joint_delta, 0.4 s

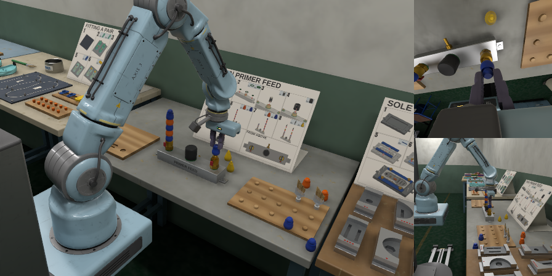R joints 14 28 3 115 -13 43 -20, 502 -89 128, 0 0 -100, -1 -100 0, 17. Torso joints 507. Base. Camera -341 -562 662, 76 45 -47, 54 -84 7

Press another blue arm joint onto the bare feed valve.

R499506499503502490504491 B500500500
